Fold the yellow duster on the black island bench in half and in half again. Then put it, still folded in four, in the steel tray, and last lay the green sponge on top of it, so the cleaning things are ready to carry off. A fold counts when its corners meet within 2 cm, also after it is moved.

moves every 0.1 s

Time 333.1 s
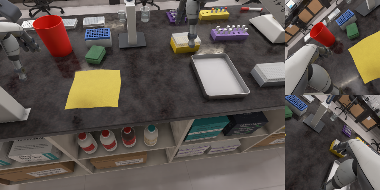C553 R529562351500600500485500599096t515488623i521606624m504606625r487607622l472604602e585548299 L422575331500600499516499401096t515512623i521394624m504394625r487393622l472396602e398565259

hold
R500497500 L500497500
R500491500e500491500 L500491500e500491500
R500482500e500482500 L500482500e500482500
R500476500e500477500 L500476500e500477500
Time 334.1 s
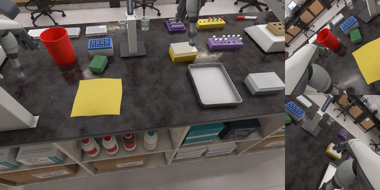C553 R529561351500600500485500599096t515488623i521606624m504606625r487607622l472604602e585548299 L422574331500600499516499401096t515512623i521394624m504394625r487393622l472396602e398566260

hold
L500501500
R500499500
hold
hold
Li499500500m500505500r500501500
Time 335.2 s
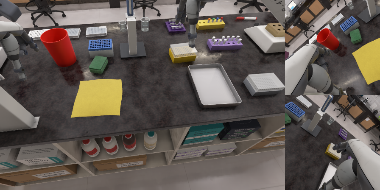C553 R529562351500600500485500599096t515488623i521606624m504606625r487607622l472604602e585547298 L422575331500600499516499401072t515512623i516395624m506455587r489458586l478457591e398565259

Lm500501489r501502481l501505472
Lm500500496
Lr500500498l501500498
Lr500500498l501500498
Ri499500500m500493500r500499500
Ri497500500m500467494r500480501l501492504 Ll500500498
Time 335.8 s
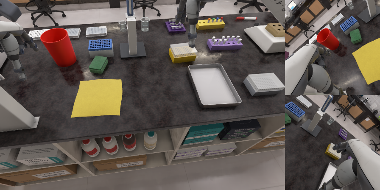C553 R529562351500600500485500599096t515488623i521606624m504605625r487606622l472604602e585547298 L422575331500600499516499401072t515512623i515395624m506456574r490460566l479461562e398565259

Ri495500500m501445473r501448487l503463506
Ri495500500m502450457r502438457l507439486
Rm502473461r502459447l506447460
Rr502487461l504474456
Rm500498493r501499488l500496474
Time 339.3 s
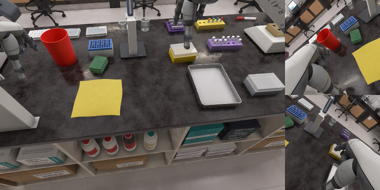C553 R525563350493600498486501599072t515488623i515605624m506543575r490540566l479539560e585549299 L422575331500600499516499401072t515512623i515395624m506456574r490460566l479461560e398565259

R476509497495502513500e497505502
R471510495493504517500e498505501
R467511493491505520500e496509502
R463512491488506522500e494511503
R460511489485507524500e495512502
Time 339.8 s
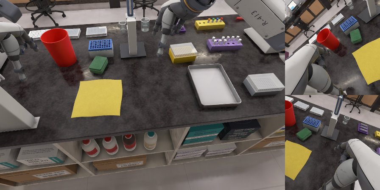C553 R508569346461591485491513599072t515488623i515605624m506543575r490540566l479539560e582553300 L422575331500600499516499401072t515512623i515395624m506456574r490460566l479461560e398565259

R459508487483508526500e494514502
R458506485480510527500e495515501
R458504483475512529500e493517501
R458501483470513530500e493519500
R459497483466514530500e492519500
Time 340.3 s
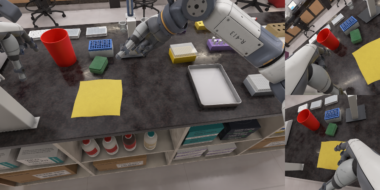C553 R483570337419548465494552585072t515488623i515605624m506543575r490540566l479539560e579562301 L422575331500600499516499401072t515512623i515395624m506456574r490460566l479461560e398565259

R463495485463514530500e492519499
R466493487458514530500e493521497
R471492490454515528500e491521497
R475492494451515527500e491521496
R479493498448514527500e492522494
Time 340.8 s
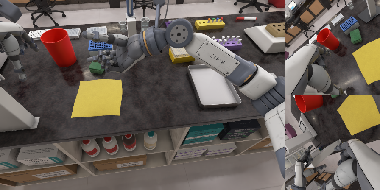C553 R467564331404481478475590535072t515488623i515605624m506543575r490540566l479539560e574573299 L422575331500600499516499401072t515512623i515395624m506456574r490460566l479461560e398565259

R484496502445513526500e491523493
R488499506443511525500e491523492
R491504508442510525500
R493509510441509524500
R496514510441508523500
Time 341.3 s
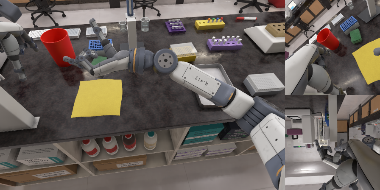C553 R460562336427452548432552449072t515488623i515605624m506543575r490540566l479539560e570585295 L422575331500600499516499401072t515512623i515395624m506456574r490460566l479461560e398565259

R498519511442507523500
R499523510444506523500
R500527508445506523500
R501530506447506523500
R500531503449506523500
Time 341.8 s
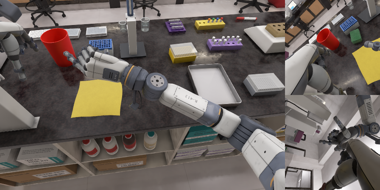C553 R460575342444497583422467447072t515488623i515605624m506543575r490540566l479539560e566595288 L422575331500600499516499401072t515512623i515395624m506456574r490460566l479461560e398565259

R501531502453506521500e493515486
R501532500456506520500e495511488
R501531498459507520500e495510488
R500529496463507518500e495510488
R501527495467506516500e495509489
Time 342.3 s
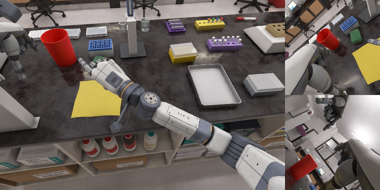C553 R460596342445548568445417514072t515488623i515605624m506543575r490540566l479539560e562602280 L422575331500600499516499401072t515512623i515395624m506456574r490460566l479461560e398565259

R501524494471506514500e496508490
R501522494475506512500e497506491
R500518494479506510500e497505493
R501515495483505508500
R501511496488503506500
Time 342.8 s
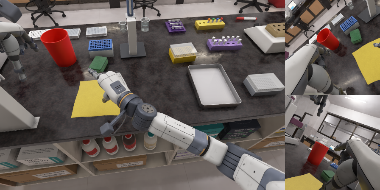C553 R460607338439562550465423553072t515488623i515605624m506543575r490540566l479539560e561606275 L422575331500600499516499401072t515512623i515395624m506456574r490460566l479461560e398565259

R501508498492502504500
R500504499495501502500
R500501500498501500500
hold
hold
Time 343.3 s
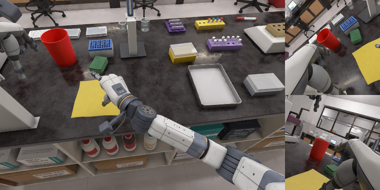C553 R461610337438564545470428562072t515488623i515605624m506543575r490540566l479539560e560607274 L422575331500600499516499401072t515512623i515395624m506456574r490460566l479461560e398565259

hold
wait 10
R503504504496501500500t500504501i500492501 L505512503504502496500t500496501i500508501
R506508508492503500500t500512502i500483502 L509524506508505492500t500488502i500517502
R507510510490504501500t500512501i500484501e504494510 L512533508510507489500t500488501i500516501
R507510510489504501500t500512500i500487500e504493510 L513535510512508488500t500488500i500513500
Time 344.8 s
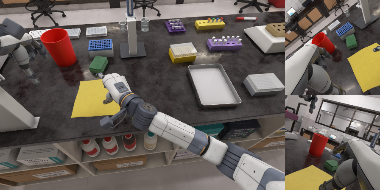C553 R463613340439568541473434570054t515498625i515590625m506543575r490540566l479539560e561605277 L426584334510599508510508401054t515502625i515410625m506456574r490460566l479461560e397571252

R508510510489504500500t500510500i500488500 L514536510512508488500t500490500i500512500
R507511510489504500500t500511500i500488500 L514537510512507488500t500489500i500512500
R506513509490504500500t500512500i500495500 L514537510513507488500t500488500i500505500
R506514507491503500500t500510500i500496500 L514536510513508488500t500490500i500504500
R505516506493502500500t500498500m500500499r500500499 L513536510512508488500t500502500l500499499
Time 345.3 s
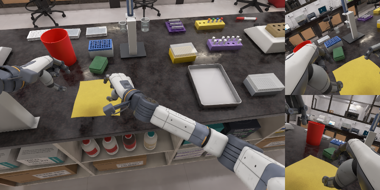C553 R466620344442575531478449583031t515515625i515577625m506543575r490540566l479539560e561603280 L435604340534590527499529404031t515485625i515423625m506456574r490460566l479461560e399582240

R504518505495502500500t500496500i500497500l500500499 L513536510512507488500t500503500i500503500m500500499r500500499l500499498
R503521504t500503500i500499500l501500500 L511538509511506489500t500497500i500501500m500500501r500500501l500500499
R502521502t500505500m500500501l501500500 L508538507510505491500t500495500m500500501r500500501
R501517501t500505500m500500501r500500501 L505537505507503494500t500495500
R500512500t500501500i500499500m500501500r499500500 L504534503t500499500i500501500m500500499r500500499
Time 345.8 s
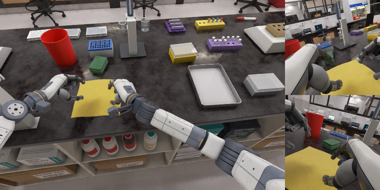C553 R467629346442576528479453586028t515516625i515575625m506543574r490540566l479539559e560605277 L440622344551577538496546411028t515484625i515425625m506456574r490460566l478461559e408595239

R500509500t500502500i499500500r500500501 L502527502t500498500i500499500m500501500r500500499
R500509500i499500500 L501519501i500499500m500501500
R500508500i500501500m500500501 L500514500m500500501
R500508500 L500512500
L500506500i500501500r500500501
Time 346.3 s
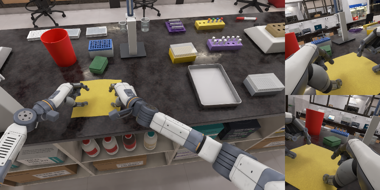C553 R467635346442576528479452585027t515518625i515576625m506544574r490540567l479539559e558606276 L441634345552576538496547412026t515482625i515424625m506457575r490460566l478461559e415600240

Ri500499500 L500502500
hold
hold
R500502500 L500502500
R500504500 L500503500
hold
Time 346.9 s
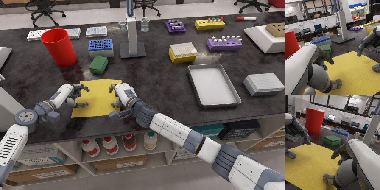C553 R467635346442576528479452585026t516519625i515575625m506544575r490540567l479539559e558606275 L441636345552576538496547412026t515482625i515425625m506457575r490460566l478461559e415601240

L500501500
R500502500t499499500
hold
Rt498498500
L500502500
Rt498497500 L500504500
hold
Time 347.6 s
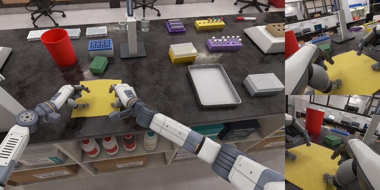C553 R467636346442576528479453586025t516520624i515575625m506544575r490540567l479539559e558606275 L441637345552576538496547412026t515482625i515425625m506457575r490460566l478461559e416601240

hold
Rt497496500
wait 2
R501504500 L500502501
R501505500t497496500 L500504501
R501505500
Rt496495500
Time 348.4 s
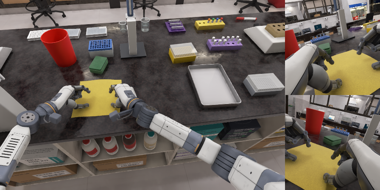C553 R467636346442576528479452585024t516520624i515575625m506544575r490540567l479539559e558607275 L441638345552576538496547412025t516481625i515425625m506457575r490460566l478461559e417602241

Rt496494500
Lt499501500
R501504500t496493500 L501501500
R507504498 L507501497
R515503495500499500500 L514502493t499501499
R522502491t495492501 L520502489500499500500t499502499
R524503487t495492501e526497492 L523502486
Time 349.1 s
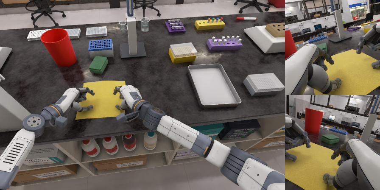C553 R474636344441576528479452585026t515519624i515575625m506544575r490540567l479539559e563606273 L447638341552576539497547412024t515480623i515425625m506457575r490460566l478461559e416602238

R526503485500499499500e529496489 L525501483500499500500
R528504484 L527501481499499500500t499504501
R529504482500498499500 L528501480500499500500
R528504481t495492501 L528501479500499500500
R527504481 L527501479500499500500t499505501
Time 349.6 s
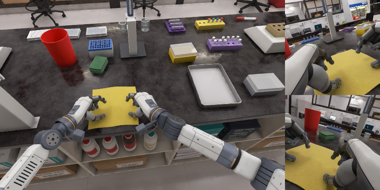C553 R488635335441576527477452585025t515519625i515575625m506544575r490540567l479539559e578604266 L462638331551576540498547412024t515480624i515425625m506457575r490460566l478461559e417603229

R526504482500499500500 L525501481500499500500t499506501
R524504483 L522502483500499500500
R520504485499499499500t495491500 L519502485499499500500
R512504491 L511503491
Rt495491499 Lt500506501
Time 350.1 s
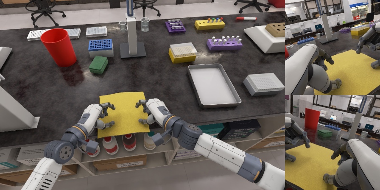C553 R497635328440576525476453585025t515519625i515575625m506544575r490540567l479539559e587600258 L471637324550576541500547412025t515481624i515425625m506457575r490460566l478461559e428609220

hold
hold
R502501500 L501500500
R502497500t496491500 L500496500
R501491500t496492500 L499490500t499505500
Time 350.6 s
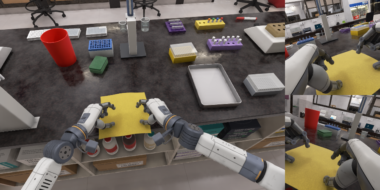C553 R497635328440576525476453585030t513515624i515575625m506544575r490540567l479539559e588600258 L471637324550577540499547412029t515485625i515425625m506457575r490460566l478461559e428609219

R500485499501500500500 L499484499501499500500t500500499
R501484491504499501500t501503500 L497484491504500500500t500497499
R504487481507499502500t504507500e506500476 L493488481506500500500t500496499
R506492471510500503500t504507500e501506456 L489494470509500500500t500497500
R507497466512500504500 L489499464512500499500
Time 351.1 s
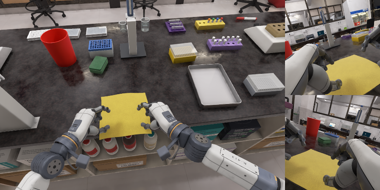C553 R500628319438571533477443579028t514517624i515575625m506544575r490540567l479539559e591599249 L468630315550572549500556417026t515482624i515425625m506457575r490460566l478461559e424605211

R507503464513499504500t501502500 L488504462514500499500
R507509465513499504500 L486508461514500500500
R508518471511500502500 L487516467512500500500
R506530482 L493527481
R501532496 L498531497
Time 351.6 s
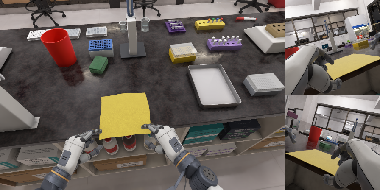C553 R504635306435562545479429567027t515518624i515575625m506544575r490540567l479539559e569605212 L463636300550562561500571429026t515482624i515425625m506457575r490460566l478461559e407590208

R499524509500500501500 L499525509
R498514516 L498516516
R498506519 L498507519500500500500
R498502516 L498502516
R499500508 L499500508
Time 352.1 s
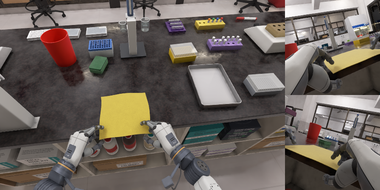C553 R502642313434561545480429567027t515518624i515575625m506544575r490540567l479539559e564609219 L462644307550561561500571429026t515482624i515425625m506457575r490460566l478461559e409595214

L500500502
hold
hold
R501500499t500504500i500495500 L500499499t500495500i500505500
R502499499 L501498498
R502498499t500504500i500495500 L501498498t500495500i500505500
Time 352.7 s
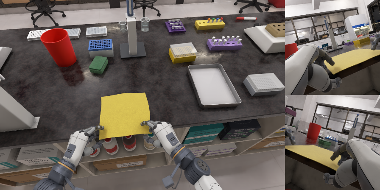C553 R503642313435561545480429567022t515521624i515571626m506544575r490540567l479539559e565609219 L462643307550561561500571429020t515478625i515429625m506457575r490460566l478461559e409595214

R502498499t500504500i500495500 L501498498t500496500i500505500
R502498498i500495500 L501498498t500496500i500505500
R502498498t500504500i500495500 L501499498t500495500i500505500
R502498498t500504500i500495500 L501498498t500495500i500505500
R502498499t500504500i500494500 L502498498t500495500i500505500
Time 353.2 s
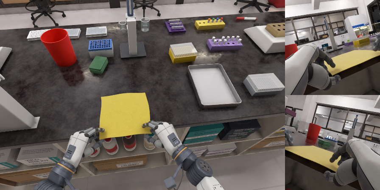C553 R504641312435561545480429567013t515526624i516564626m506544575r490540567l479539559e566608218 L463642306550561561500571429009t515471625i516436626m506457575r490460566l478461559e409594213

R502498499t500504500i500494500 L502498498t500495500i500506500
R502498498t500504500i500494500 L501498498t499495500i500506500
R502498498t500504500i501494500 L501498498t500495500i501506500
R502498498t500504500i501494500 L501498498t500495500i501506500
R502498499t500504500i501494500 L501498498t500495500i501506500
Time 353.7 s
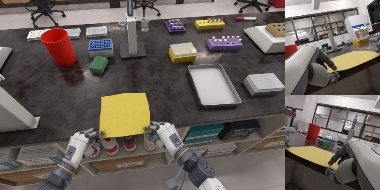C553 R505640311435561545480429567002t515532624i516555626m506544575r490540567l479539559e567608217 L463641304550561561500571429000t515464625i516445626m506457575r490460566l478461559e409594212

R502498499t500504500i501494499 L501498498t500495500i501506500
Rt500504500i501493498 Lt500495500i501507499
R500499499t500505500 Lt500493500i501507498
Rt499505500 L500499500t500492499
R500498500t500506499 L500498501t500493499i500502499
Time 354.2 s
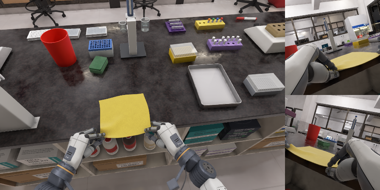C553 R505639311435561545480429567000t515536625i517551625m506544575r490540567l479539559e568607217 L464641304550561561500571429000t515461626i517448626m506457575r490460566l478461559e409594211

R499493504497500499500t500507499 L499493504497500500500t501491496i501508497m500500499r500500499
R498487508494500498500t500505499i500499500 L499487508494500500500t501486494i502514495m500500497r500500497l501499498
R498483514492500498500t501508497i501495498m500500499r500500499 L499483513492500500500t502480493i503518493
R498482519491500498500t501514495i502488495m500500497r500500497l500500498 L498483517491500500500m500500497r500500497l501499497
R498483524490500498500t502517494i503484494l500500497 L498484523490500500500m500500497r500500497
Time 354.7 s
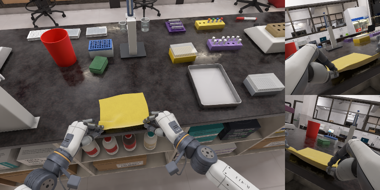C553 R504631317436568536477439576000t515538625i517552626m506544573r490540565l479539558e586603233 L463634310550569553500561421000t514460626i517450625m506456571r490460563l479460556e409593210

R499486528490501497500m500500497r500500497 L498485528489500500500m500500497r500500497l500500498
R499489534489501496500m500500497r500500497l501500497 L497487533488500500500t502480493m500500497r500500497l500500498
R498492537488500496500t502514495i495487494m500500497r500500497 L496491536487500501500m500500497r500500497l500500498
R498496538488500496500t504513496i495489495m500500497r500500497l500501498 L495496537487500501500m500500497l500499498
R497499538488500497500m500500497r500500497l500500498 L496500537488500501500m500500497r500499497l500499498
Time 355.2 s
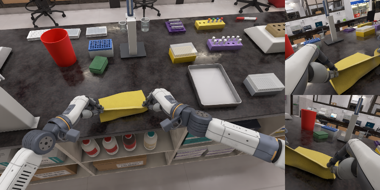C553 R502628335442579520474458587000t508546622i518548625m506544568r490540560l479540554e595589268 L461629329550579536500541409000t514460626i517450625m506456566r490460559l479459553e419604222

R496502536489500497500i501486494m500500497l500500498 L496504535488500500500m500500497l500499498
R496506533489500497500t508512497m500500497r500501497l500501498 L496508532489500500500
R497510527490500497500m500500497l500501498 L497512527490500501500m500499498r499499499l500499499
R497511523491500498500i503486494 L497514523490500501500
R497513518492500498500m500501498r499501499l500501499 L497515517491500501500m500499499r499499499
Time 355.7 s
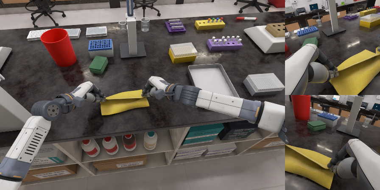C553 R501633349446584505472477593000t507545623i517547624m506544564r491541557l479541552e588579287 L459634343551584519500522403000t514460626i517450625m506455563r490459557l478458551e421604244

R498512513493500498500t509513496 L498514511493500501500r500498499
R499508507r499502499 L499510506
R499502502 L499504502499499500500
hold
hold
hold
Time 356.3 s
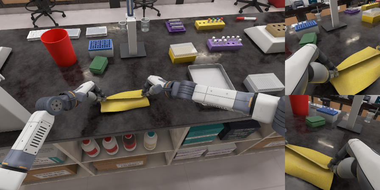C553 R500636352448585501472482594000t507545623i517547624m506545563r490542556l478542551e584576292 L459638345551585515500518402000t514460626i517450625m506455563r490457556l478458551e423604248

R498500503500499500500 L498500500500499501500
R497500507500497500500 L498500500500497501500
R495500511500495500500 L497500500500495500500
R495500512500494500500 L497501500500494499500
R495500511500494500500 L497501500500495500500
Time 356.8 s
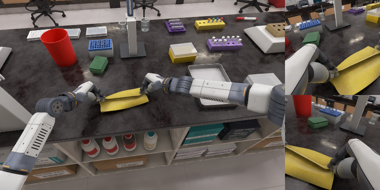C553 R498636355448585497466482592000t507546623i517547624m506545563r490542556l478542551e580571297 L457638345549585519507518402000t514460626i517450625m506455563r490457556l478458551e424605247

R497500509500496500500 L498500500500496500500
R499499506
hold
hold
hold
R500500501t509510497i502489495m500500501 L499500501t502483494i502513494m500500501r500500501
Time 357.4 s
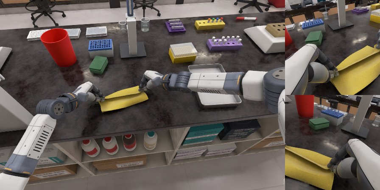C553 R497636358448585495463482591000t507546623i517547624m506545563r490542556l478542551e576565301 L457638346549585520510518402000t515460626i518450625m506455563r490457556l478458551e424605246

R500499502t508498500i500501499m500501503r500499502l501498502 L499499502t501495498i500501499m500501505r500501502l500500502
R499498503t508485501i498515501m500497507r500498507l500499504 L499498503t500509499i496487501m500502508r500501505l501503505
R499498504t508481501i498520501m500497509r500498509l500498505 L498498504t501515499i492480501m500500506r500502505l501503507
R498497505t509482501i498521501m500498505 L497497505t502516499i495482499m500500506r500501504
R498496506t503491500i499510500m500500503r500500504l500500502 L496496506t500509499i497491499m500500504l500500504
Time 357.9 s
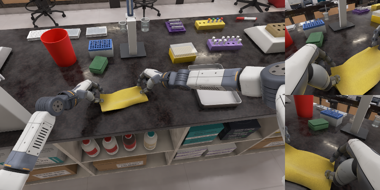C553 R497635360448585495462482591014t516526624i515568625m506543572r490540565l478539556e574563303 L456637348548585520510518402014t515473624i515433625m506456572r490459562l479461558e424605248

R499495509t500498500i499503500m500501502l501500502 L494495507t500503500i499498500r500500502l500500502
R500493511i500499500 L493493507r500500502
R501489512l501500502 L491489508t500499500m500500501r500500502
R503485513 L489486507t500499500r500500502
R508482512 L486482504
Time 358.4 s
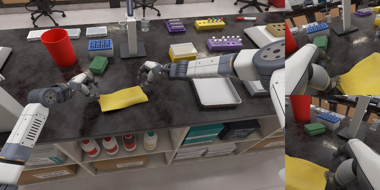C553 R497630366448585495462482591015t515526624i515568625m506543574r490540566l479539559e568554307 L451631351548585520510518402014t515474624i515432626m506457574r490459565l478461560e422602251

R510481510m500500501l500500501 L486482500r500501501
R507487506 L491487499
hold
R501500500
L500500501
hold
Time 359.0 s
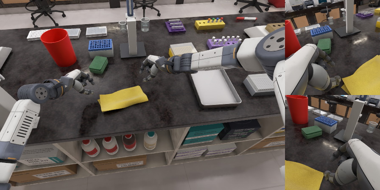C553 R500625368448585495463482591015t515526624i515568625m506543574r490540566l478539560e566548307 L447627351548585520510518402014t515474624i515432626m506457574r490460566l479461560e419600252

R500500498501500500500t500492500i500507500 L501500500500501501500t500506500i500494500
R503501489502500501500 L505500498500505503500t500518500i500482500
R507501480504500502500 L510500497500509505500t500528500i500473500
R509500475505501502500 L512500497501510506500
R510499476505501502500 L510500497501509506500i500489499
